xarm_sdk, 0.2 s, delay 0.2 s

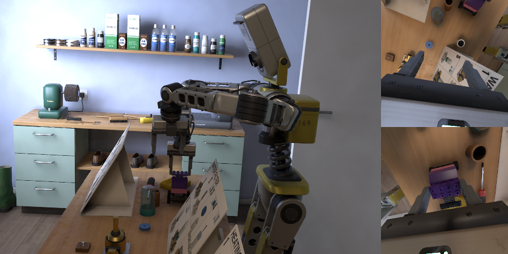R 382 -13 133, 0 1 -100, 100 -3 0, 63. L 439 217 292, 3 -24 -97, -99 -14 0, 84. Base. Camera 461 1596 706, -7 -97 -23, -100 6 6
right.set_servo_cartesian([381.6, -12.5, 133.1, 179.8, -0.7, 88.2])
right.set_gripper_position(486)
left.set_servo_cartesian([438.6, 216.7, 291.8, 179.8, -13.9, -82.1])
left.set_gripper_position(646)
base.move(0.0, 0.0, 0.0)

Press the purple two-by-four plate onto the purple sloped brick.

right.set_servo_cartesian([382.9, -12.5, 128.4, 180.2, -0.5, 88.2])
right.set_gripper_position(408)
left.set_servo_cartesian([438.6, 216.8, 291.8, 179.8, -13.9, -82.1])
